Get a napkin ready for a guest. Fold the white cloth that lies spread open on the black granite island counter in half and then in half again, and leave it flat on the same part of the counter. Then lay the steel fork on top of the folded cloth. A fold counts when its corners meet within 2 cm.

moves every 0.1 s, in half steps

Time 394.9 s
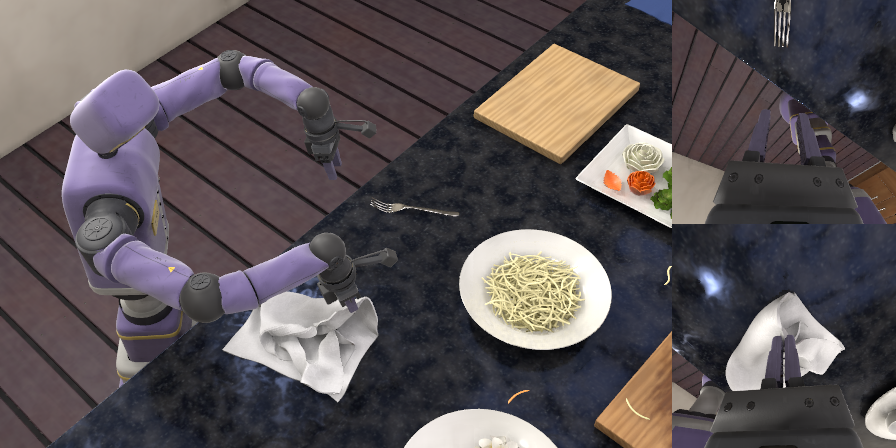C549 R486840490518598508540500408002e425793465 L478836577517598495476500403031e425793614

R491536461502494499500
R481532458503494500500
R476528458503496500500
R471524459504496502500
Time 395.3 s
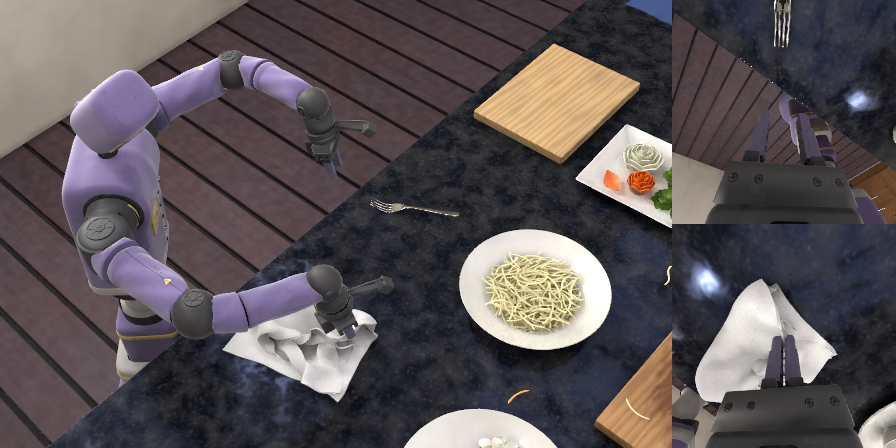C549 R483848481519598510543501410002e420797460 L478836577517598495476500403031e425793614

R468524461
R467526463503500503500
R470522467503500503500
R473518473504500502500
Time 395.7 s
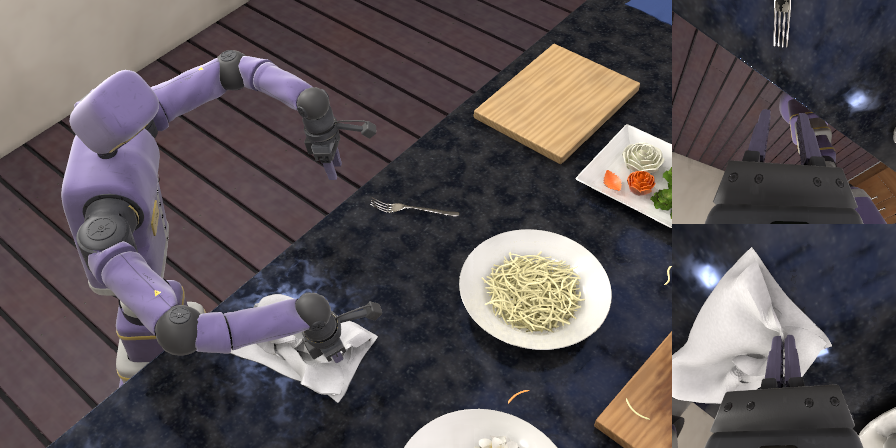C549 R477854472517598513544505410002e414799454 L478836577517598495476500403031e425793614

R476514481
R480510485501500502500
R486504493
hold
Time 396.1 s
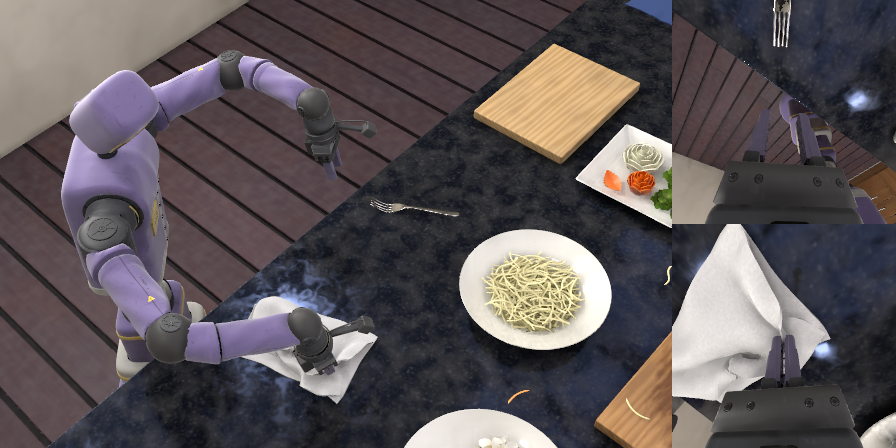C549 R474857468516598515544507411002e411800452 L478836577517598495476500403031e425793614

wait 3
R497498503
hold
hold
L482500478497486505504
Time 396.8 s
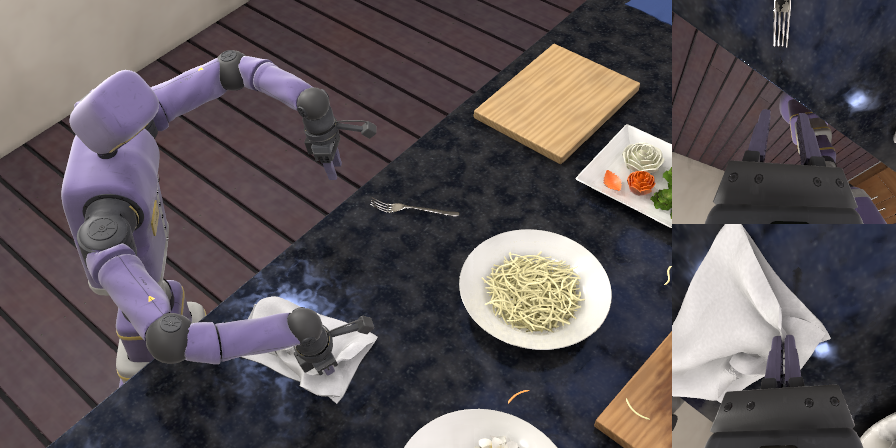C549 R474857468516598515544506411002e411800452 L478836577517598495478499403031e425793614

L469500453492470512500
L461498437490460516500
L456500428488456517500e519496466
L455500423487456519500
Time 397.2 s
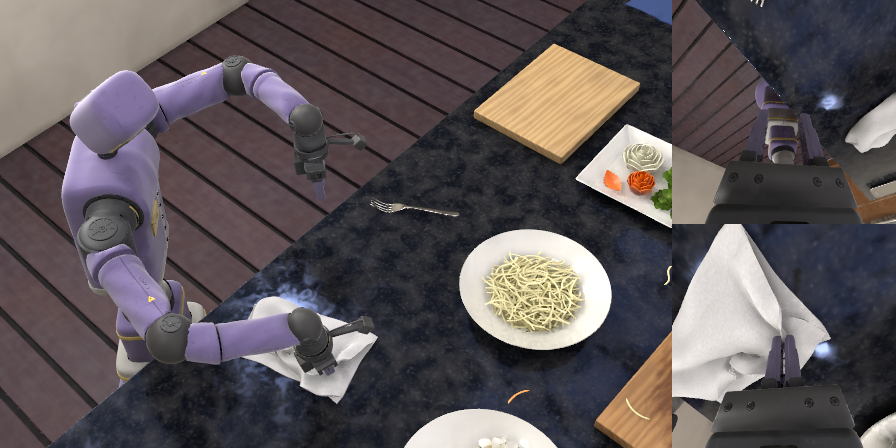C549 R474857468516598515544506411002e411800452 L469836562507599491509491401035e428792609

L455498423485454520504
R498496504 L455500423485454520500
L453500422487454519500
R497498503 L454500419487454519500
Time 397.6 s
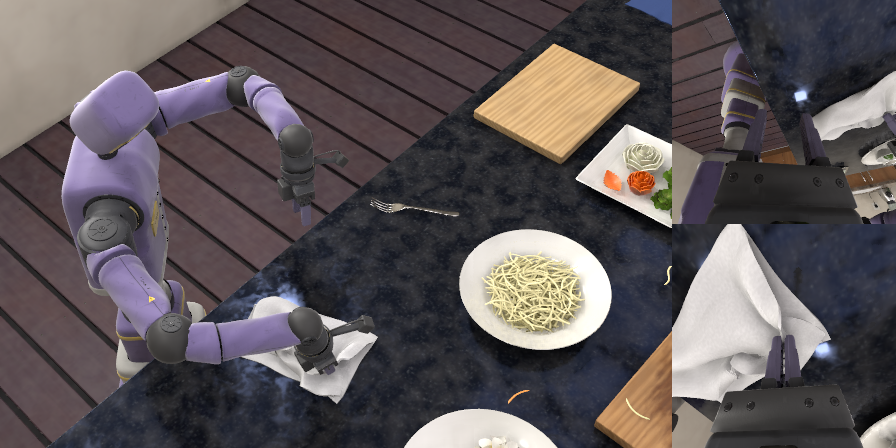C549 R474857469516598515544506411002e411800452 L460836544497598482545486412039e431793601

L455500418485454520505
L455502418484456518500e511506460
L457504416486456517500
L456506415487454519500
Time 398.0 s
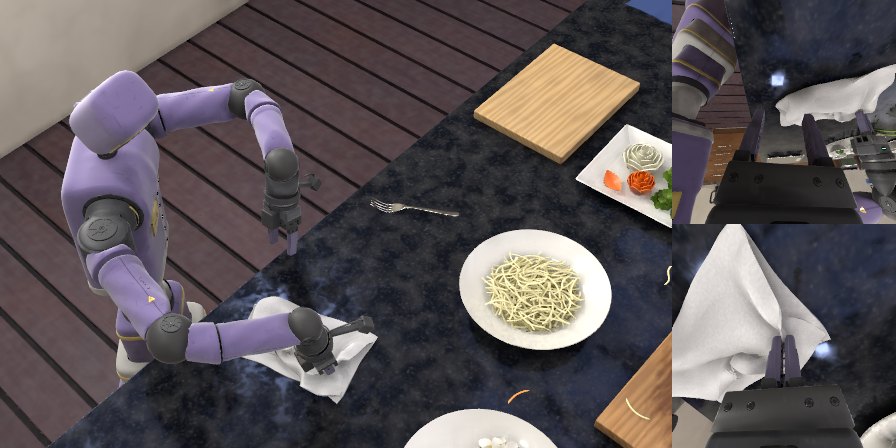C549 R474857468516598515544506411002e411800452 L450837525491595470574487434044e433794592

L457508414485454520504
L457510414484454518500
L458510415486454517500
L462510423487460516500
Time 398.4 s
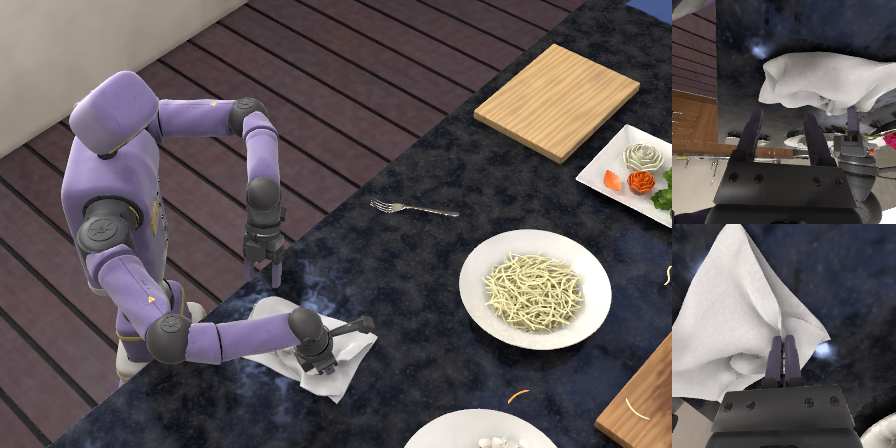C549 R474857468516598515544506411002e411800452 L441839505490590458593494465048e434798582

L468510433489464515503
L473508445490470510500e497508461
L478506458492478506500e497500468
L488502479495488504500
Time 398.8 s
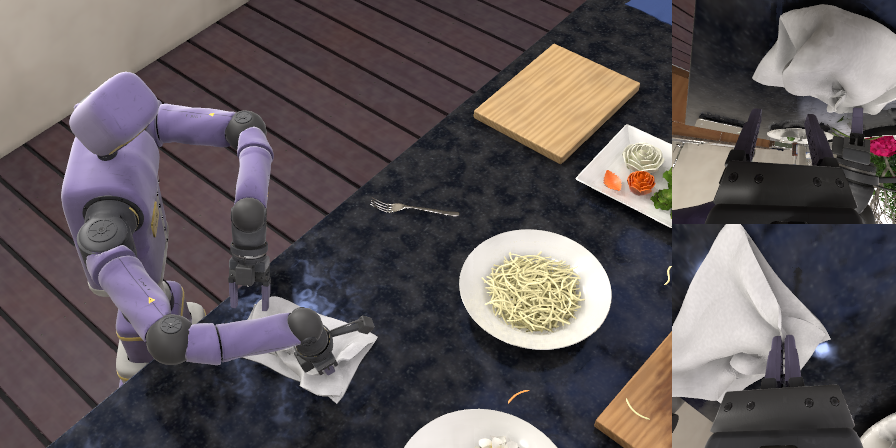C549 R474857468516598515544506410002e411800452 L436841494492587452599500484051e434799573

L496500495
L498498501497500500500
hold
hold
hold
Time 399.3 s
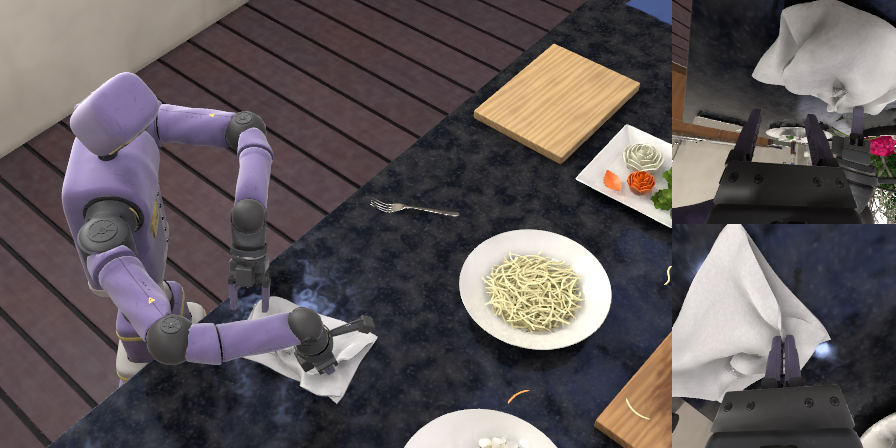C549 R474857469516598515544506411002e411800452 L436841493492587451599500485051e434799573

L499516496500494500505e497478484
Re507496505 L505532491500486500504e489422468
L512542493500484500500e487434462
L516546494500488497500e492492468
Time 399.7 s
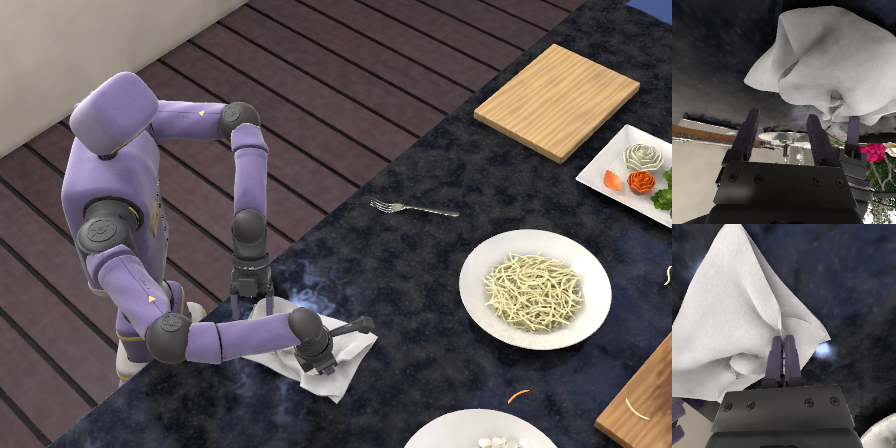C549 R474857468516598515544506411002e411800452 L438848491496587450600501493055e432788568

L505546493499494498500e498524478
L497542497
L496532498
L496524498
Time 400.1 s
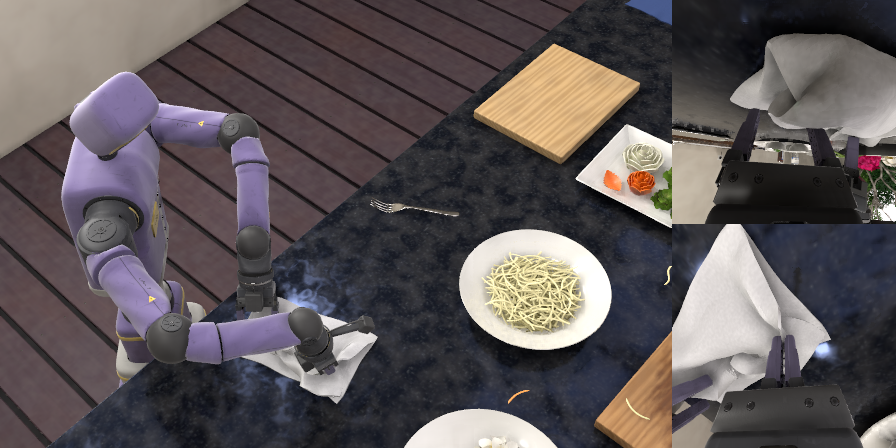C549 R474857469516598515544506411002e411800452 L439857490497587450600500495055e432793564

L494512499
hold
hold
L498498504502500499482
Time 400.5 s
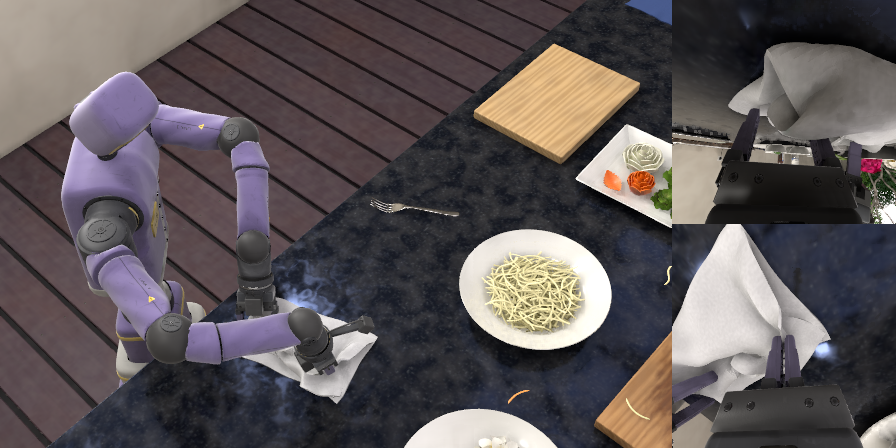C549 R474857468516598515544506411002e411800452 L439859489497587450600500495055e431794564

hold
hold
hold
L496500501500500500497
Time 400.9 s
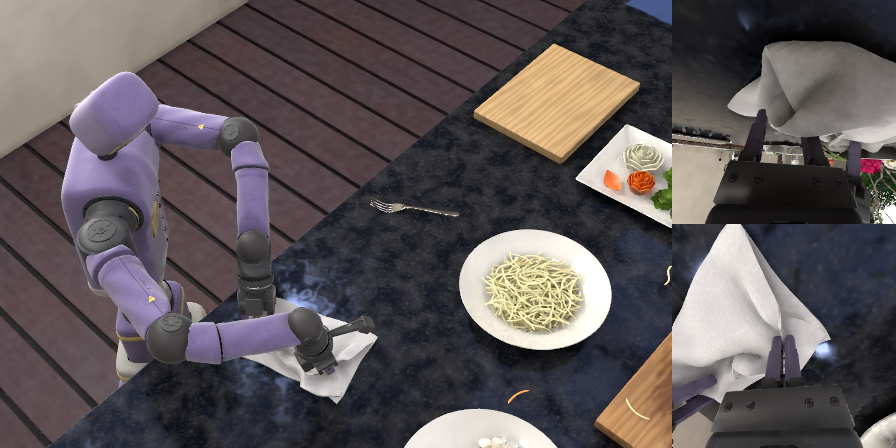C549 R474857468516598515544506411002e411800452 L439859489498587451600500495037e431794563

hold
L495498504
L495498504499500498490
L498498504499500498490
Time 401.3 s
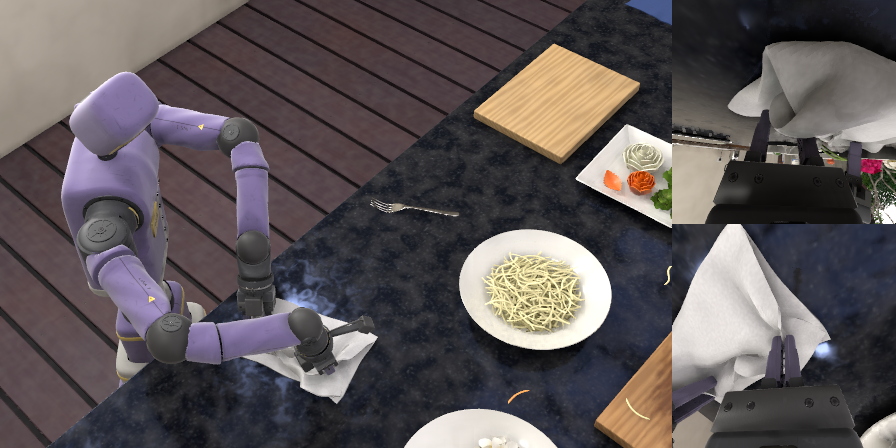C549 R474857468516598515544506411002e411800452 L439859489498587450600500495025e431794563

L500498503500500500497
hold
hold
hold
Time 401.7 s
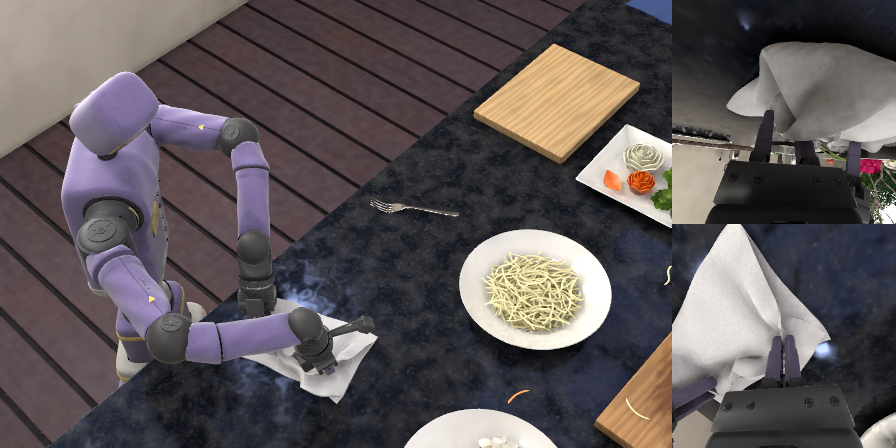C549 R474857468516598515544506411002e411800452 L439859489498587450600500495022e431794563

L497498503500500500490
L497498503500500500490
L497498503500500500494
L498498504500500500494
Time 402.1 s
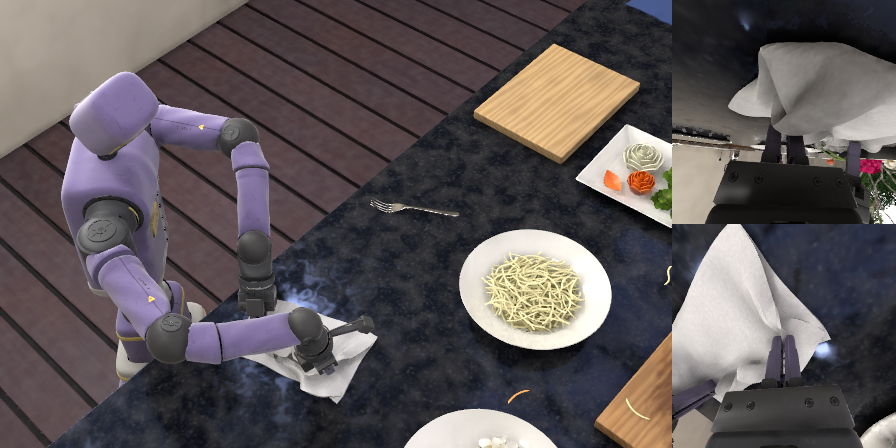C549 R474857468516598515544506411002e411800452 L439859489497587451600500495004e431794563

L500498503
hold
hold
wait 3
L495500507
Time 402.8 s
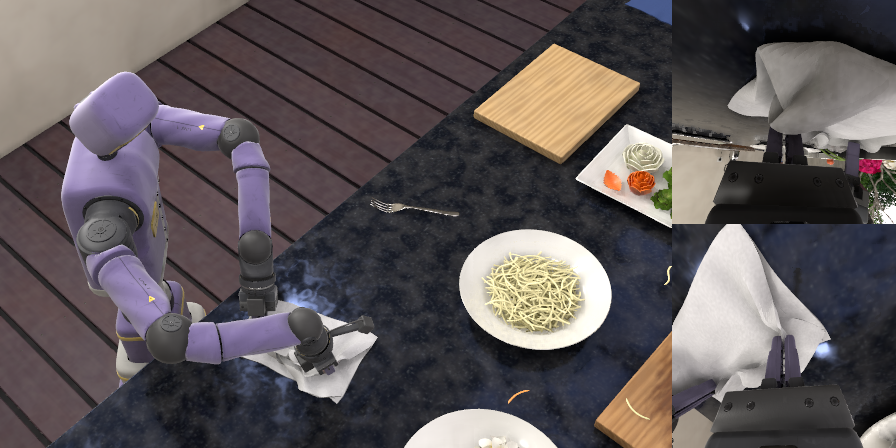C549 R474857468516598515544506411002e411800452 L440859489497587451600500495004e431795563

hold
hold
L497498503
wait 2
L497490503499500498500
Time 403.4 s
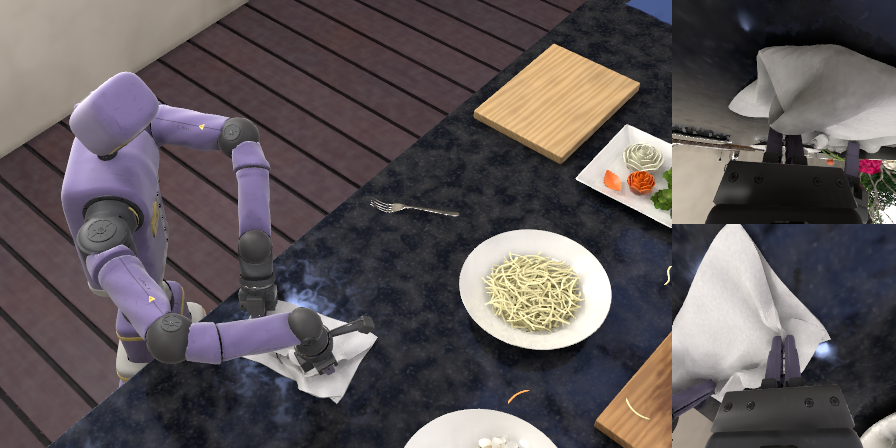C549 R474857468516598515544506411002e411800452 L440859490497587451600500495004e431794564

L494482502497502497500
R495496504 L489478499498510491495
R494494502 L484476493497516487500
L480480488494522484500
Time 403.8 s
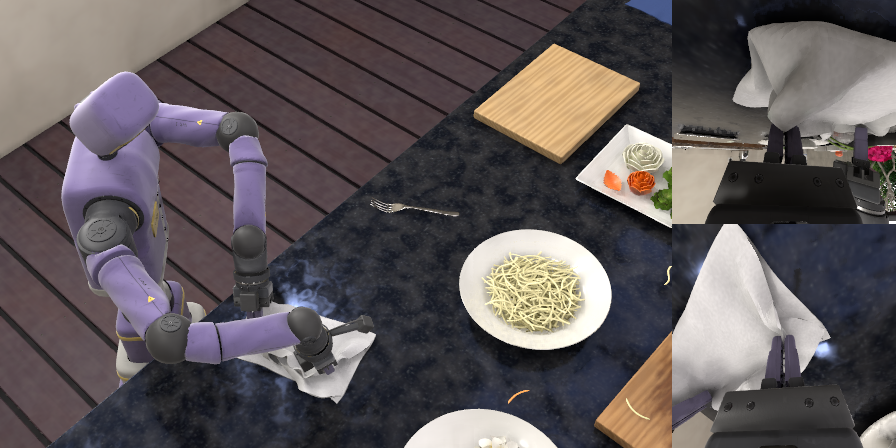C549 R473856468516598515544506410002e411799452 L438854488499586449599493486002e431791564

R494496502 L477490488493526482500
R494498502 L477496488493524482500
R494498499 L478498489493522485500
L480500491495520488500
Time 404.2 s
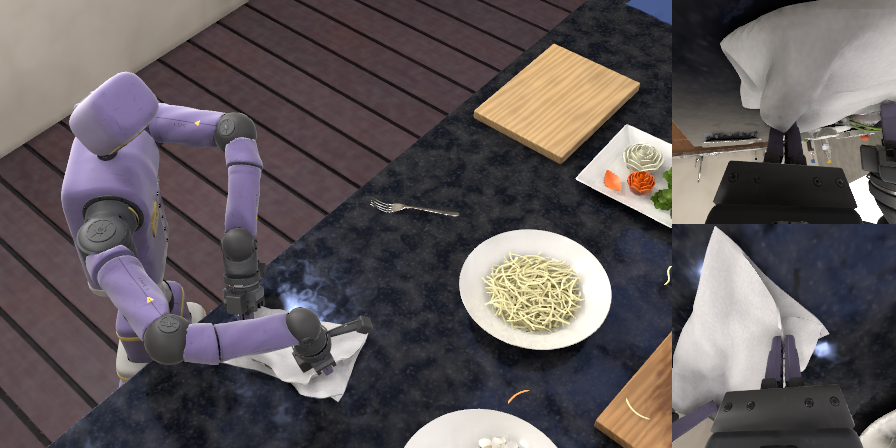C549 R473856468516598515544507411003e410799451 L434854485500583445593479469002e431790562

R496498501 L484502493495516491500e498506491
L490502498496510495500
hold
L494498502
hold
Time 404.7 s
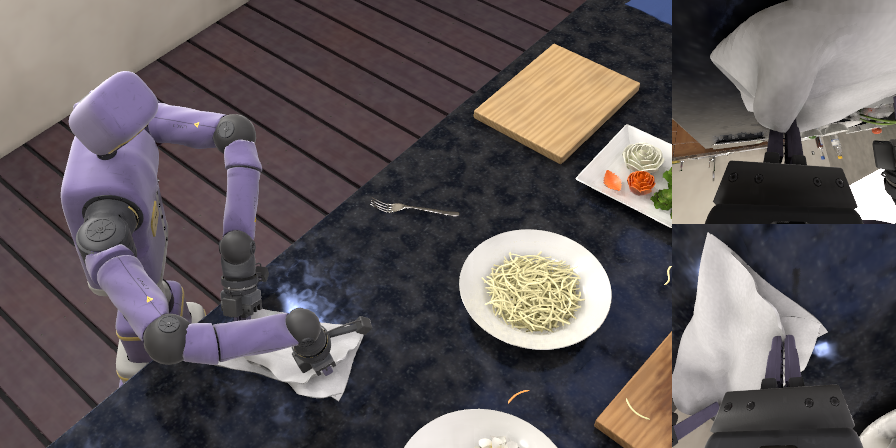C549 R473856468516598515544507411002e410799451 L433854484499582443590476464002e430790561

hold
L495498504
hold
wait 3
R501504494
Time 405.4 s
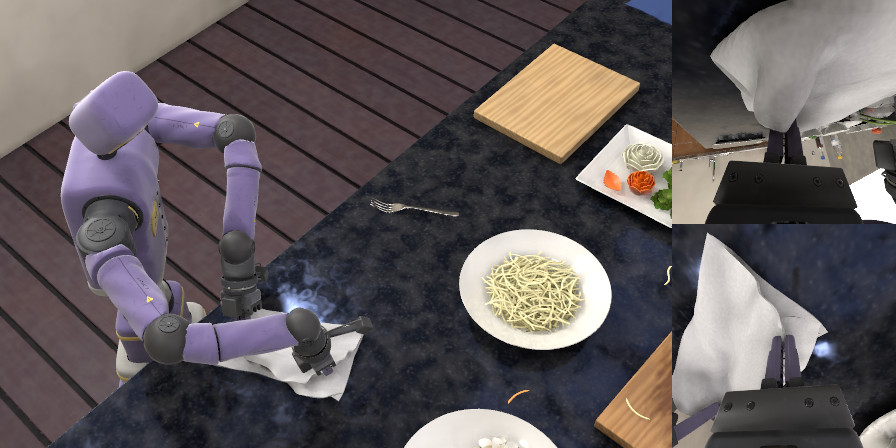C549 R473857468516598515544507411002e410799451 L432854484499582443590476464002e430790561

R505512488
R504518489
R499518493
R497514497
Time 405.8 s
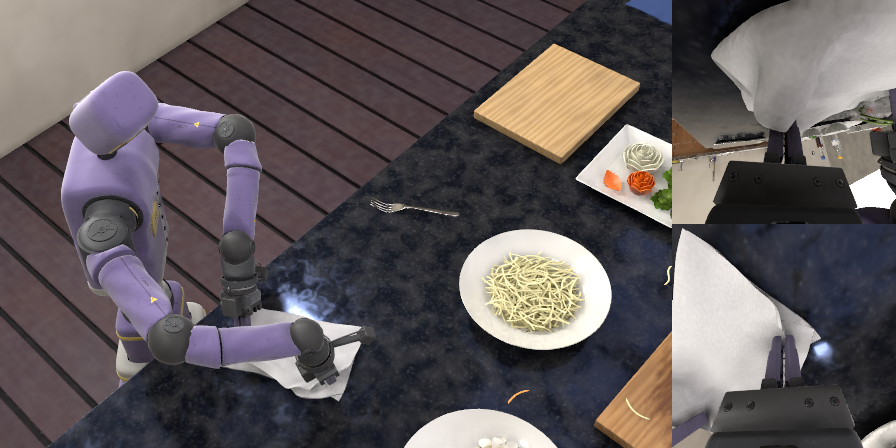C549 R474861465516598515544507411002e411801452 L432854484499582443590476464002e430790561

R497512500 L495498504500500497500
R497506503 L490498500499500496500
L479500497496504495500e503516500
L462504492493508495500e512572521
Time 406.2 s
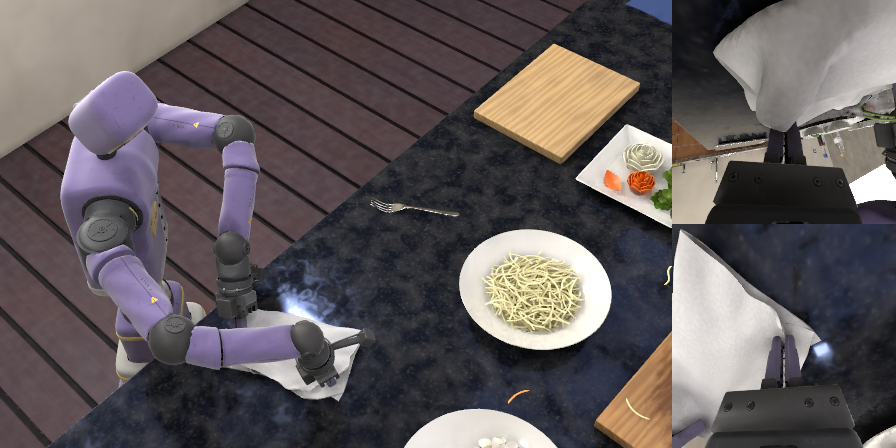C549 R474862465516598515544507411002e412801452 L430854483500581442589473462002e430790561

L469502494491504492500e511622535
L480502498490498490500e497626534
L480504501491498492500e483608520
L477506501492498494500e481574508
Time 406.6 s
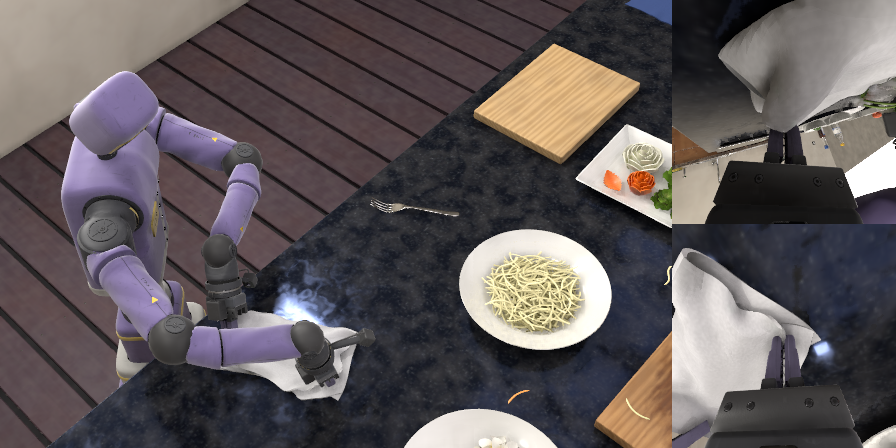C549 R473862465515598515545507411002e412802452 L427855482507577436587464466002e430815567

L474508500493500495500e485544504
L476506502493502495500e488530502
L478504502e490524500
L481502502498502501500
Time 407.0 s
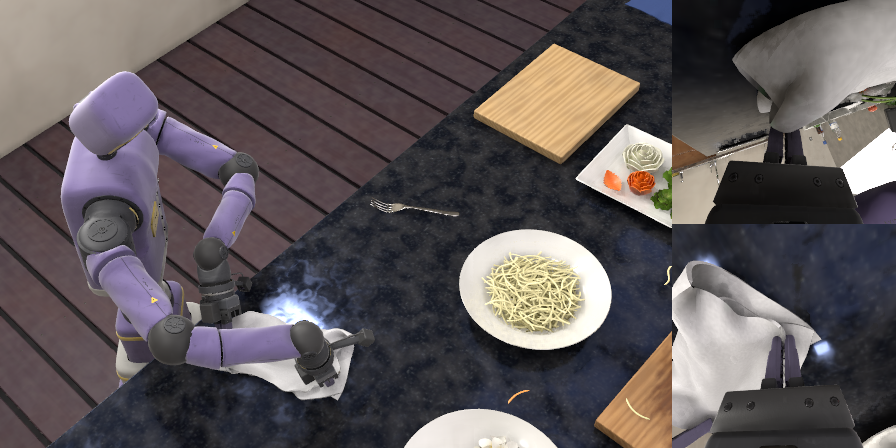C549 R473862465514598515545507411002e412802452 L424857481511574434586459469003e427823568

hold
hold
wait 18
L494500502
L501502502501504502514e496506498
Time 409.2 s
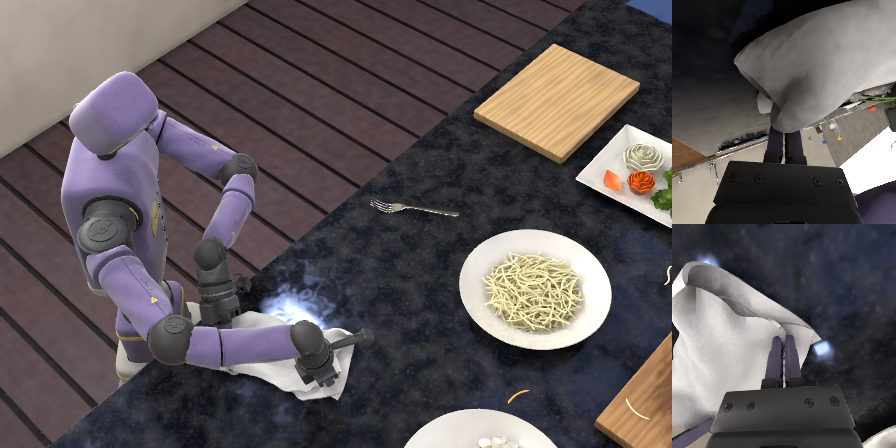C549 R473862465514598515545507411002e412802452 L425857481512574433586458469003e427823568

L498500501501504502512e493512498
L493500504e494512499
hold
L497500503500500500510
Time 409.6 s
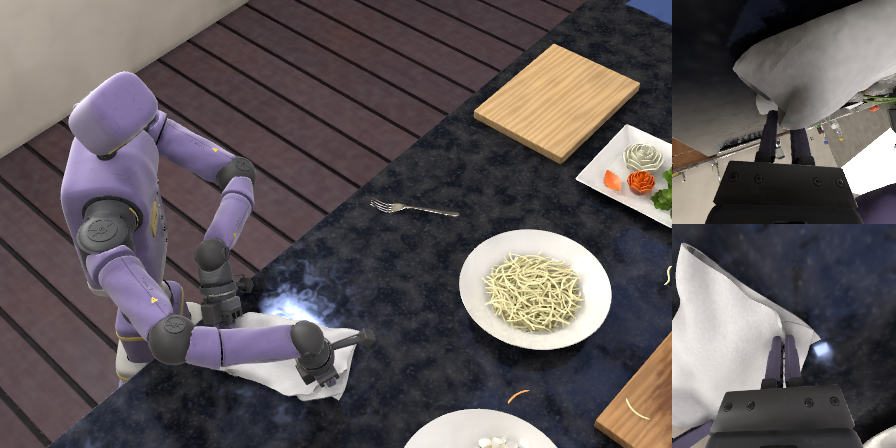C549 R474862465516598515544507411002e412802452 L425857481510574434585459468015e426826568

L495498504497500497500
L489494506498502494509e493512504
L487486516e492518509
L485476526e491518515
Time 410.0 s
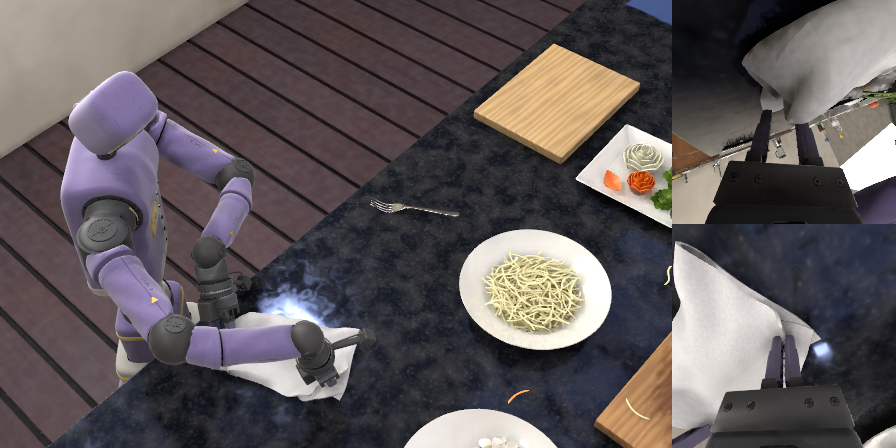C549 R474862465516598515544507411002e412802452 L423856482512573433584456468027e425828570

L486466530e490520516
L487458531e490520513
L489458530e492516509
L490460526500500500503e493512504
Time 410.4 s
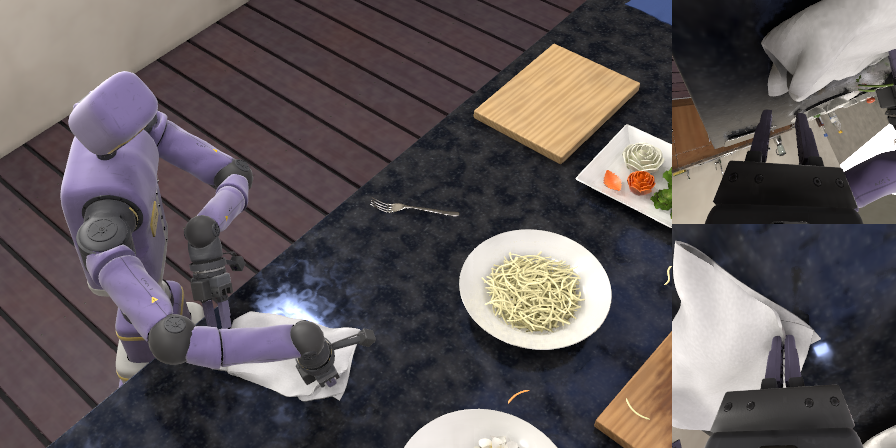C549 R474862465516598515544506411002e412802452 L421848489512573433584456468027e423832573

L492464519e493510498
L494472515e492510494
L496484508e493506495
hold
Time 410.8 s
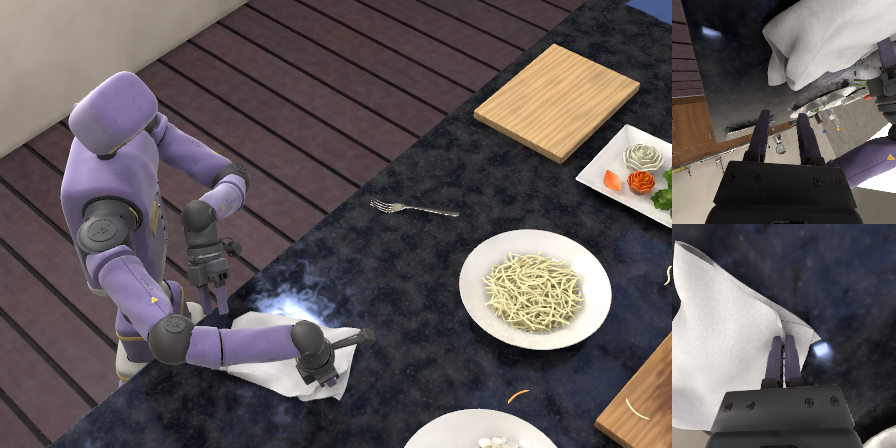C549 R474862465516598515544506411002e412802452 L420842492512573433584456468030e421834573

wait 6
L498498501
hold
hold
L510500484504498505493e497500477
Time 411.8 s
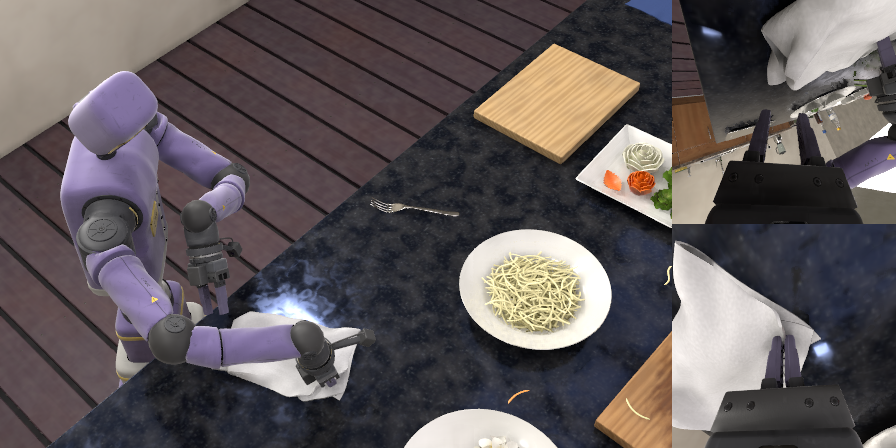C549 R474862465516598515544506411002e412802452 L421842491512573433584457468030e421834572

L523504465508496509483e490498454
L533508455508496509500
L540512451508496509489
L547516456
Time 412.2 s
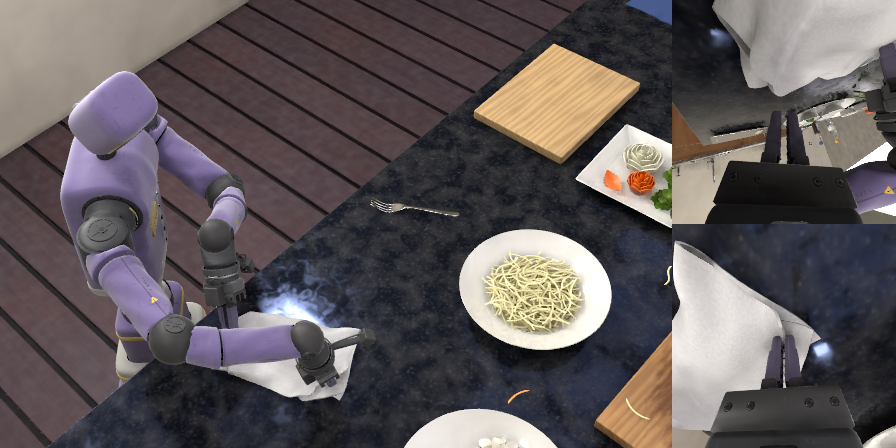C549 R474862465516598515544506411002e412802452 L429844481508578438588466467007e420832562

L553520461498498501494
L551528468
L543538477
L524548488
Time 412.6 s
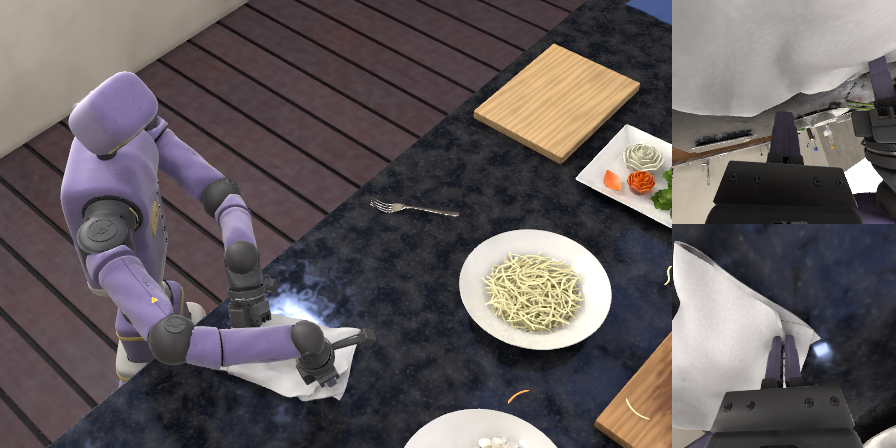C549 R474862465516598515544506411002e412802452 L440852474507578438589466468000e419828556

L503550497
L485538504
L472522510
L466510512
